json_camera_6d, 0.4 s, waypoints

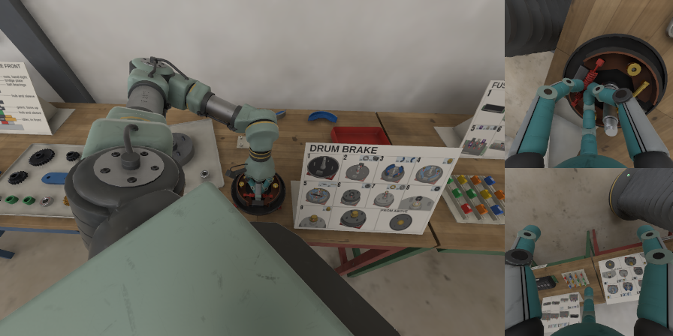R 523 246 89, 0 59 81, -67 -60 44, 142, tips 0 -82 147, 71 41 147, -71 41 147. L 20 76 655, -1 74 67, -83 -38 40, 3, tips 0 6 146, 14 -9 146, -5 -3 147. Base. Head 48 54. Camera 675, 0 -59 -81
{"right": {"position": [0.523, 0.246, 0.089], "rotation": [-0.744, 0.542, -0.392, -0.669, -0.602, 0.436], "gripper": 0.142, "thumb": [0.000, -0.082, 0.147], "index": [0.071, 0.041, 0.147], "middle": [-0.071, 0.041, 0.147]}, "left": {"position": [0.020, 0.076, 0.655], "rotation": [-0.555, 0.555, -0.620, -0.832, -0.380, 0.405], "gripper": 0.003, "thumb": [0.000, 0.006, 0.146], "index": [0.014, -0.009, 0.146], "middle": [-0.005, -0.003, 0.147]}, "base": [0.000, 0.000, 0.000], "head": [0.836, 0.942]}

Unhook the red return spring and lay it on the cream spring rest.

{"right": {"position": [0.523, 0.246, 0.088], "rotation": [-0.743, 0.542, -0.391, -0.669, -0.602, 0.437], "gripper": 0.142, "thumb": [0.000, -0.082, 0.147], "index": [0.071, 0.041, 0.147], "middle": [-0.071, 0.041, 0.147]}, "left": {"position": [0.020, 0.018, 0.591], "rotation": [-0.601, 0.526, -0.602, -0.799, -0.416, 0.434], "gripper": 0.004, "thumb": [0.000, -0.008, 0.138], "index": [-0.005, 0.002, 0.135], "middle": [0.014, 0.008, 0.133]}, "base": [0.000, 0.000, 0.000], "head": [0.836, 0.942]}
